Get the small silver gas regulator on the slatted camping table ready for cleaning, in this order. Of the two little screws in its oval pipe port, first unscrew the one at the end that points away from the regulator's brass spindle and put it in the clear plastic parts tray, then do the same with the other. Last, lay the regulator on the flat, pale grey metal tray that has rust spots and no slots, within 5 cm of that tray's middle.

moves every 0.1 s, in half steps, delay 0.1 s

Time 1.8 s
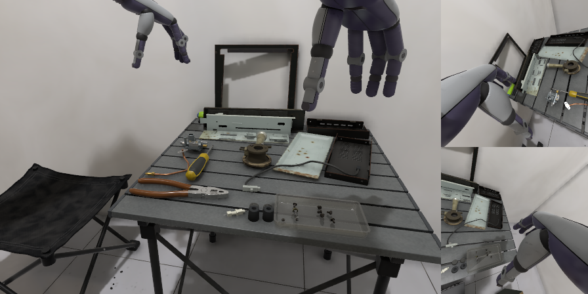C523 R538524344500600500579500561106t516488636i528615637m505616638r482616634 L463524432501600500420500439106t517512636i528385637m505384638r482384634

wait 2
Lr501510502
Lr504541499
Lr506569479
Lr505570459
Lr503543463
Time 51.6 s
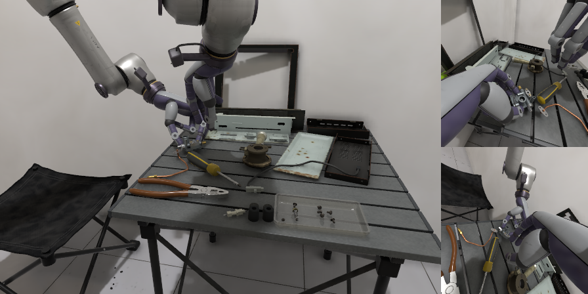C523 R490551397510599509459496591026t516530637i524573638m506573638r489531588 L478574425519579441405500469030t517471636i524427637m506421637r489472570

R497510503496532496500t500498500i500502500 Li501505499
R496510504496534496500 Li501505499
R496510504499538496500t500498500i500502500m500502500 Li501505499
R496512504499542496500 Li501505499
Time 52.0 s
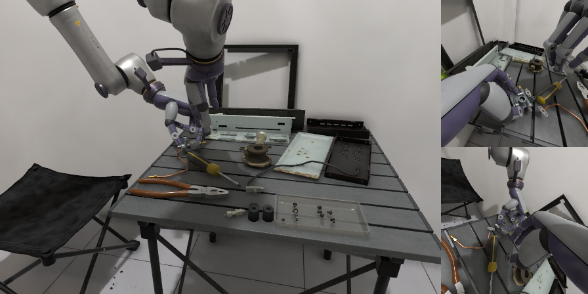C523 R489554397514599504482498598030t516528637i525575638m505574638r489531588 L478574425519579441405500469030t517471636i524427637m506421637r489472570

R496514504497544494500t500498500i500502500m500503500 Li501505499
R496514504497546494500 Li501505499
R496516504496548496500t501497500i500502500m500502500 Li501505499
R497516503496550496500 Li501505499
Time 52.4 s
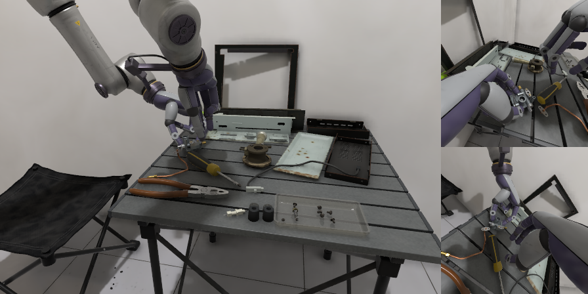C523 R489557397518598497516500599034t516526637i525577638m505577638r489531588 L478574425519579442405500469030t517471636i524427637m505421637r489472570

R497516503497550494500t500497500i500503500m500502500 Li501505499
R497516503497550494500t500498500i500502500 Li501505499
R494516503496550496500t500498500i500503500m500503500 Li501505499
R496516501499548496500t500498500 Lt497479494i501505499
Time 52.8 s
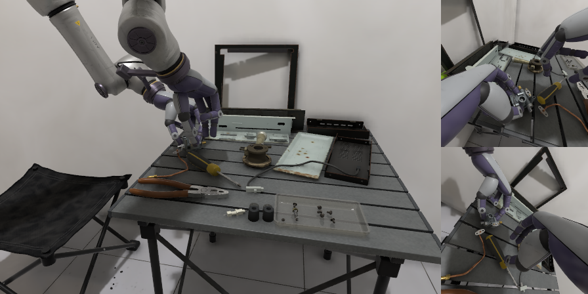C523 R488560398519597488551501586040t517523637i525580638m506579638r489531588 L478574425519579442405500469030t517471636i524427637m505421637r489472570

R496514501499544496500t500498500 Li501505499
R497512500497534497500m500501499 Li501505499m500518493
R499508501499522499500 Li501505499
Li501504499
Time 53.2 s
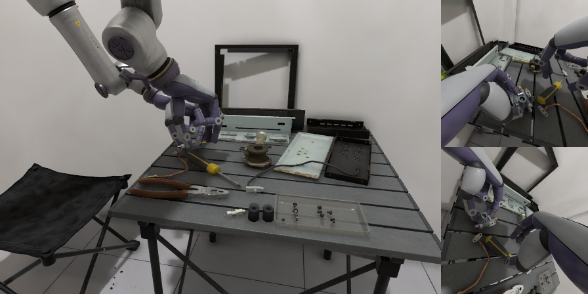C523 R487563397517597481574500567043t516522637i525581638m505581638r489531588 L478574425519579442405500469030t517471636i524427637m505421637r489472570

Li501504499
Li501504499
Li501505499
R500504500 Li501505499
R503514500500502500500 Lt497478493i501505499
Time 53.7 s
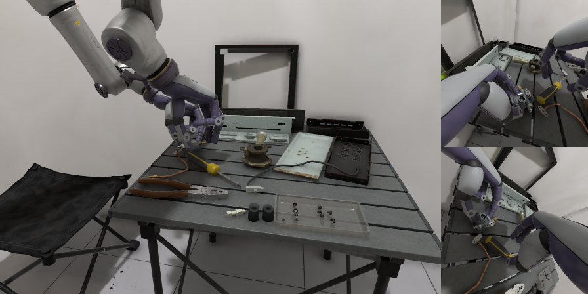C523 R487563397517597481576500565043t516522637i525581638m506582637r489531588 L478574425519579442405500469030t517471636i524427637m505421637r489472570

R507526499 Li501505499
R508534500500502500500 Li501505499
R506538500500502500500 Li501505499m500519493
R503536500 Li501505499
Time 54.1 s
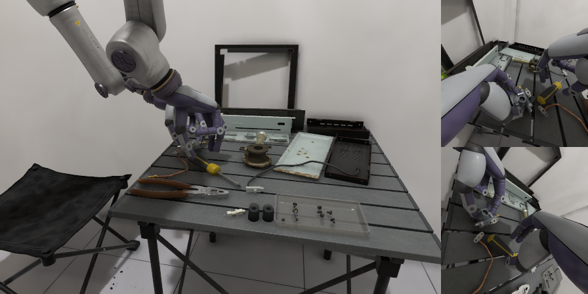C523 R489569397516597480577500564043t516521637i525581638m505582637r489531588 L478574425519579442405500469030t517471636i524427637m505421637r489472570

R501530499 Li501505499
R500522500 Li501505499
R500514500 Li501505499
R500508500 Li501505499
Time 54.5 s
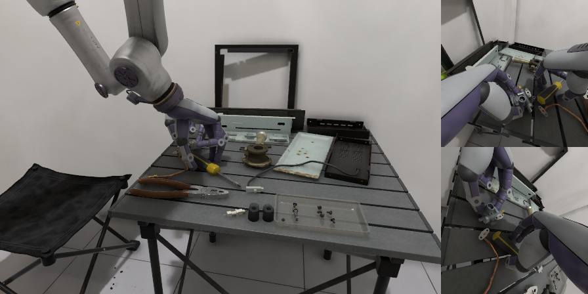C523 R489575397516597480577500564043t516521637i525581638m506582637r489531588 L478574425519579442405500469030t517471636i524427637m506421637r489472570

Li501505499
Li501505499
Li501505499
Rt500505500i500495500m500496500 Li501505499
Li501505499
Rt500505500m500496500 Li501505499
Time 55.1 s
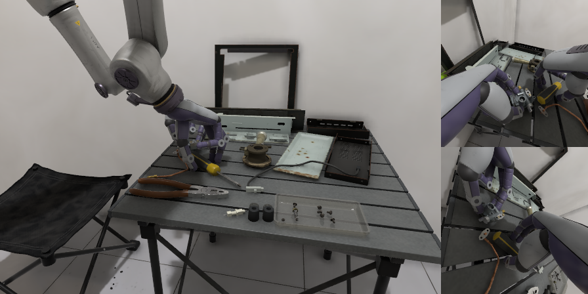C523 R489575397517597481577499564042t516522637i525580638m506581637r489531588 L478574425519579442405500469030t517471636i524427637m506421637r489472570

Rt500504500i499494500m500496500 Li501505499
Rt500504500m500496500 Li501505499
Rt500504500i499494500m500496501 Li501505499
Rt500504500i499493500m500496501 Li501505499
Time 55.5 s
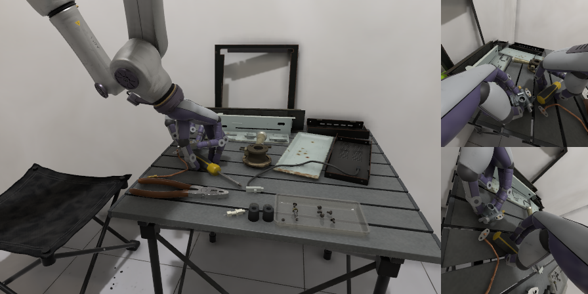C523 R489575398517597481577499564031t517528637i525575638m505575637r489531588 L478574425519579442405500469030t517471636i524427637m505421637r489472570

Rt500504500i499493499m500495500 Li501505499
Rt500504500i499493500m500494500 Li501505499
Rt500499500i500497499m500494500 Li501505499
Rt500503499i500497499m500499499 Li501505499
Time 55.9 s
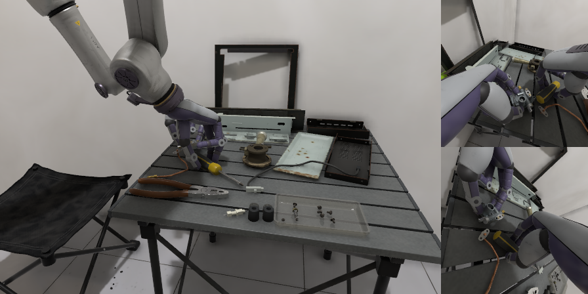C523 R489575398517597481577499564023t517531637i524571639m505570638r489531588 L478574425519579442405500469030t517471636i524427637m506421637r489472570

Rt501508498i500495498m500498498r500499498 Lt497479494i501505499
Rt501514497i499494498m500497498r500498495 Li501505499
Rt501514497i499492498m500495498 Li501505499
Rr500499495 Li501505499
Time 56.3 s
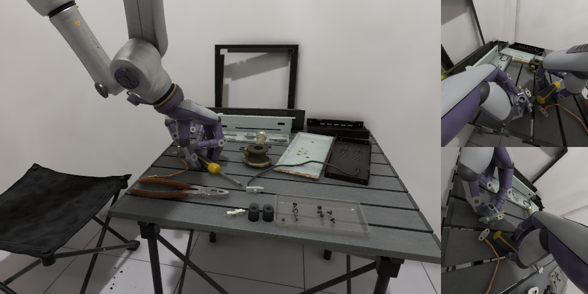C523 R489575398517597481577499564022t517531637i524570638m505569638r489530587 L478574425519579442405500469030t517471636i524427637m505421637r489472570

R496500498r500499495 Li501505499m499518493
R496496501r500499495 Li501505499
R497484503r500499495 Li501504499
R498470504r500499495 Li501504499
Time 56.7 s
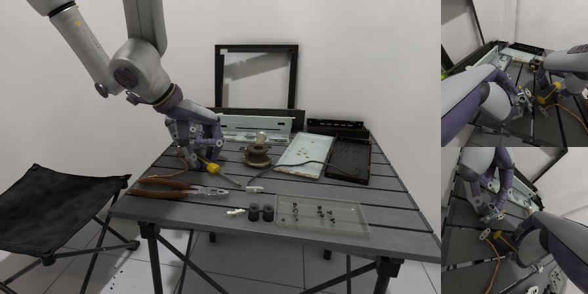C523 R489575397516597481577500564021t517532637i524570638m506569638r489528580 L478574425519579441405500469030t517471636i524427637m505421637r489472570

R497458503r500499495 Li501505499
R497450503r500499495 Li501505499
R499452501 Li501505499
R500462500r500500496 Li501505499
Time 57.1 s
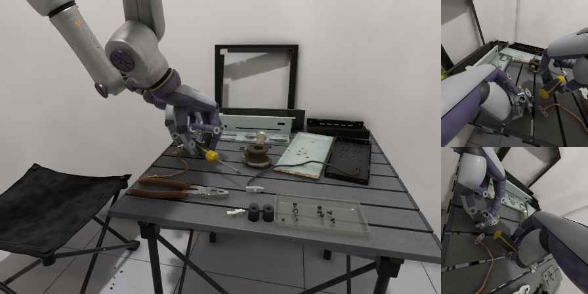C523 R488566398516597481577500564021t517532637i524570638m505569638r489527574 L478574425519579441405500469030t517471636i524427637m505421637r489472570

R500474500 Li501505499
Li501505499
Li501505499
Li501505499
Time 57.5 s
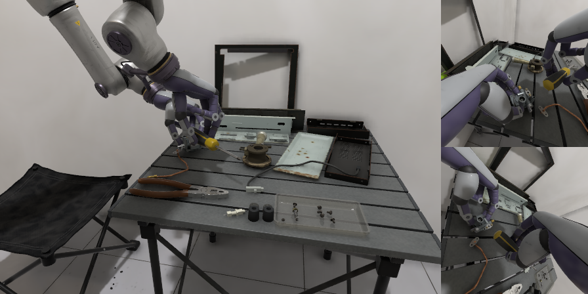C523 R488560398516597481577500564021t517532637i524570638m505569638r489527570 L478574425519579441405500469030t517471636i524427637m505421637r489472570

Li501505499
R501500499500496500500 Li501505499
R500498497500486500500 Li501505499
R499498496500472500500 Li501505499
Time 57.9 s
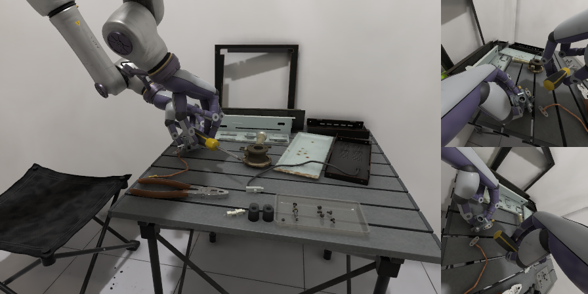C523 R488561398517597481575500566021t517532637i524570638m506569638r489527570 L478574425519579441405500469030t517471636i524427637m506421637r489472570

R500498494500458500500 Li501505499
R500498492500452500500 Li501505499
R499496490500450500500 Li501505499
R499498490500448500500 Li501505499
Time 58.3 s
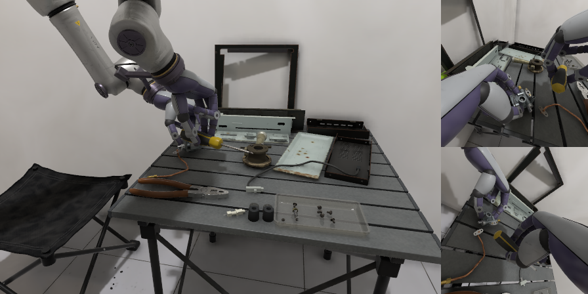C523 R488560397522597487551500586021t517532637i524570638m506569638r489527570 L478574425519579441405500469030t517471636i524427637m506421637r489472570

R500498492500448500500 Li501505499m499518493
R500498492500448500500 Li501505499m499518493
R500496492500448500500 Li501505499m499518493
R499498490500448500500 Li501505499m499518493
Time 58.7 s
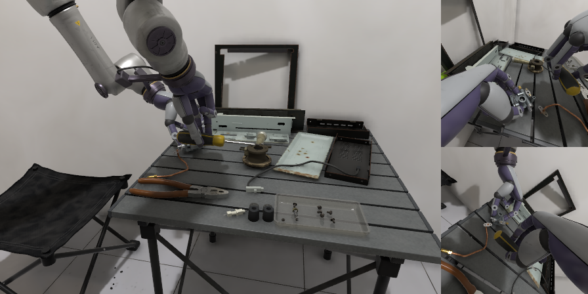C523 R488559395525597497513500599021t517532637i524570638m506569638r489527570 L478574425519579441405500469030t517471636i524427637m505421637r489472570

R502500490500450500500 Li501505499m499518493
R503502492500450500500 Li501505499m499518493
R503504492501448501500 Li501505499m499518493
R503506492503450500500 Li501505499m499518493
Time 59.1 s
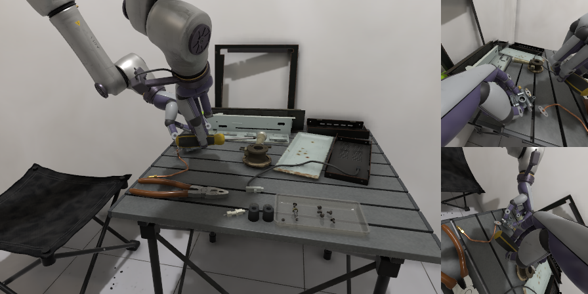C523 R488559394525597506474501597021t517532637i524570638m506569638r489527570 L478574425519579441405500469030t517471636i524427637m505421637r489472570

R503508492503452500500 Li501505499m499518493
R502510493500454500500 Li501505499m499518493
R503508494500458500500 Li501505499m499518493
R503508494501460501500 Li501505499m499518493
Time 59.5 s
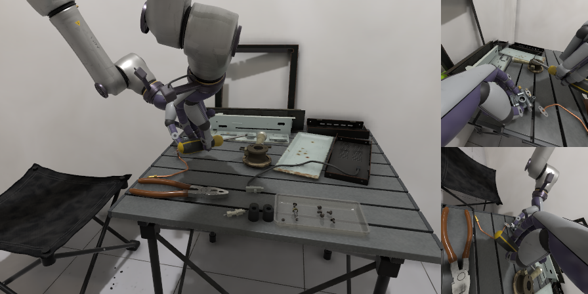C523 R488561393522597515442501581021t517532637i524570638m505569638r489527570 L478574425519579441405500469030t517471636i524427637m505421637r489472570

R503506494501464501500 Li501505499m499518493
R503506494501470501500 Li501504499m499518493
R503506497501472501500 Li501504499m499518493
R503506497501474501500 Li501505499m499518493
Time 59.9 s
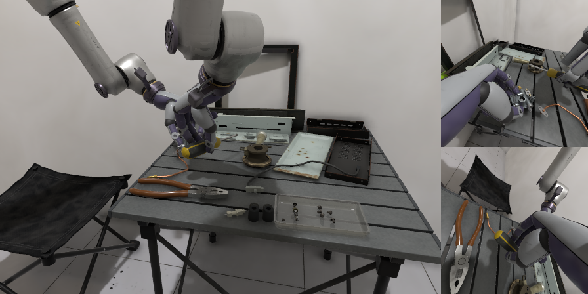C523 R488563391517597520423500564021t517532637i524570638m506569638r489527570 L478574425519579442405500469030t517471636i524427637m505421637r489472570

R501504499501476501500 Li501505499m499518493
R501504499501476501500 Li501505499m499518493
R502506496501474501500 Li501505499m499518493
R502510496501472501500 Li501505499m499518493
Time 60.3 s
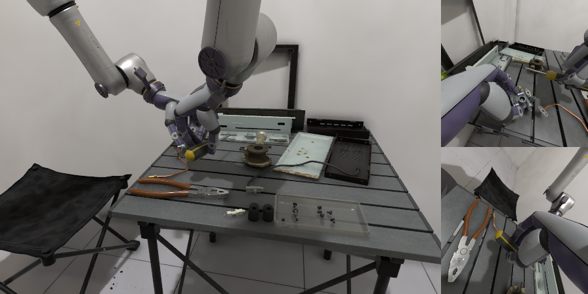C523 R488564391512597523412500548021t517532637i524570638m506569638r489527570 L478574425519579442405500469030t517471636i524427637m506421637r489472570

R502516496500474500500 Li501505499m499518493
R502524496500478500500 Li501505499m499518493
R500534497500484500500t500512497r500501500 Li501505499m499518493
R499536499 Li501505499m499518493
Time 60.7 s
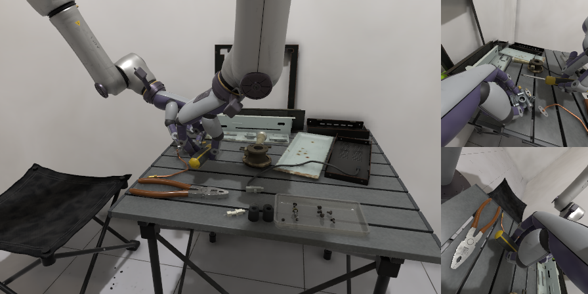C523 R489568390508597524405500532021t517532637i524570638m506569638r489527570 L478574425519579442405500469030t517471636i524427637m505421637r489472570

R500534500501498501500 Li501505499m499518493
R501528501 Li501505499m499518493
R500518500500500500500 Li501505499m499518493
R500508500 Li501505499m499518493
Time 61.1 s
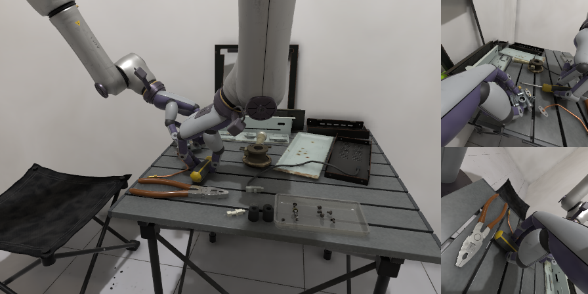C523 R488575390507597525404499529021t516532637i524570638m506569638r489528571 L478574425519579442405500469030t517471636i524427637m505421637r489472570

Li501505499m499518493
Li501505499m499518493
Li501505499m499518493
Li501505499m499518493
Rt501519494i499489497m500493497 Li501505499m499518493
Rt502528490i499485495m500488495 Li501505499m499518493
Rt501516495i499491497m500493497 Li501505499m499518493
Rt500501500i500499500m500499500 Li501505499m499518493
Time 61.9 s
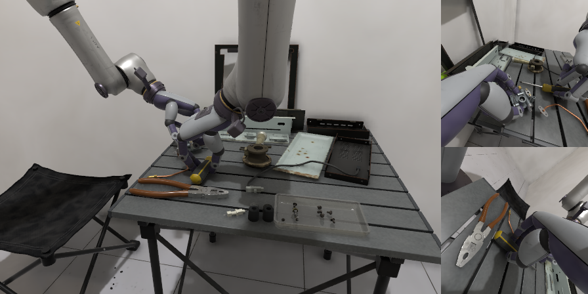C523 R488575390507597525404499529020t516533637i524569638m505569637r489528571 L478574425519579442405500469030t517471636i524427637m506421637r489472570

Rt500498500i500501500m500501500 Li501505499m499518493
Rt500498500i500502500m500502500 Li501505499m499518493
Rt500498500i500503500m500503500 Li501505499m499518493
Rt500498500i500504500m500504500 Li501505499m499518493
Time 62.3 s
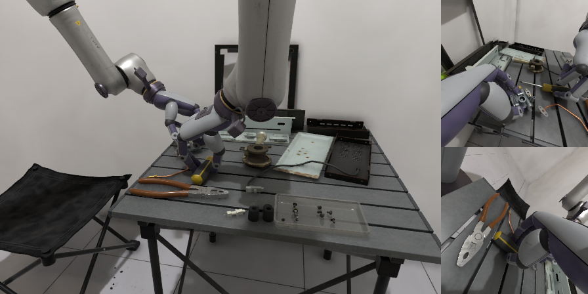C523 R489575390507597525404499529024t516529637i524570638m505570637r489528571 L478574425519579442405500469030t517471636i524427637m505421637r489472570

Rt500496500i501506500m500504500 Li501505499m499518493
Rt500498500i501507500 Li501505499m499518493
Ri501507501 Li501505499m499518493
Li501505499m499518493
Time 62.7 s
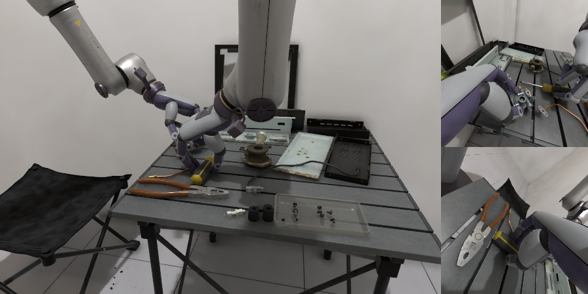C523 R489575390507597525404500529031t516526637i525574637m506575637r489528571 L478574425519579442405500469030t517471636i524427637m505421637r489472570

Rt500497500i501509501m500503501r500500507 Li501505499m499518493
Rt500498500m500504500r500501510 Li501505499m499518493
Ri501508500r500501510 Li501505499m499518493
Rr500502510 Li501505499m499518493
Rt501497500i501506500m500503500r500502508 Li501505499m499518493
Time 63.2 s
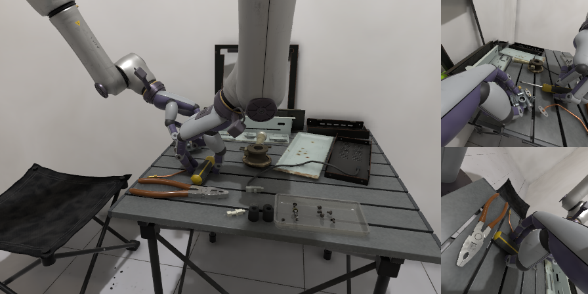C523 R489575390507597525404499529038t516525637i525581638m506578638r489529579 L478574425519579442405500469030t517471636i524427637m506421637r489472570

R499500501 Li501505499m499518493
R500496500501500499500m500503500r500501503 Li501505499m499518493
R500492497506500500500t500498500 Li501505499m499518493
R500490494511500501500i500497500 Li501505499m499518493
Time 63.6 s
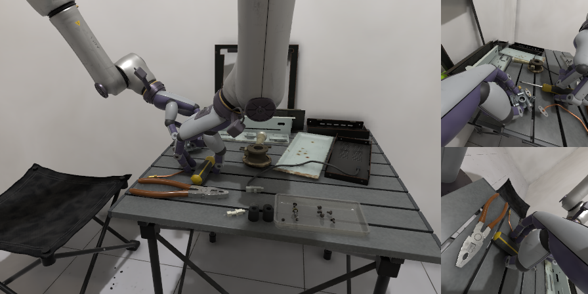C523 R488575390507596525404500529045t517522637i526586638m506581638r489531587 L478574425519579441405500469030t517471636i524427637m505421637r489472570

R499492490517500501500i500496500 Li501505499m499518493
R496494487520502501500 Li501505499m499518493
R496496484524502500500i500498500 Li501505499m499518493
R498498483527502500500 Li501505499m499518493
